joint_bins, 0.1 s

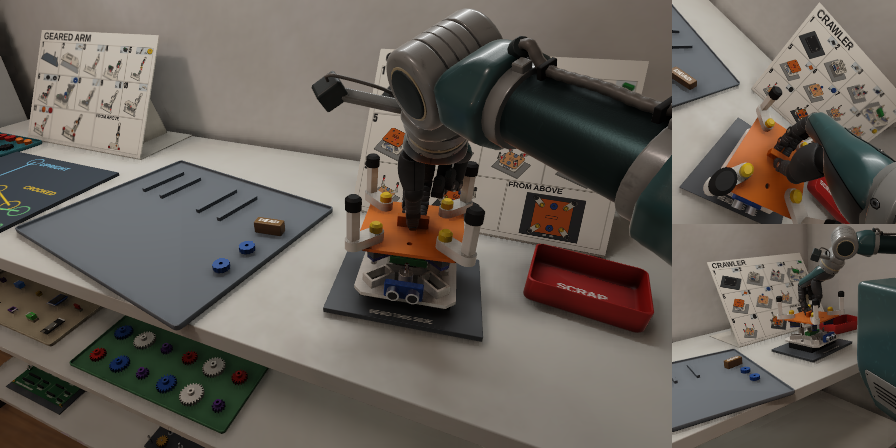R joints 106 37 -90 104 80 -67 45, 557 -1 119, 0 1 -100, 88 47 1, 5, tips 15 36 124, 24 55 126, 6 56 125, -10 35 62, -21 41 53. Torso joints 548. Camera 171 -230 377, 62 59 -53, 68 -73 -1

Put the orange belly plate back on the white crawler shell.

127 129 127 131 123 130 134 0 128 128 128 128 128 128 128 128 128 128 128 128 128 128 128 128
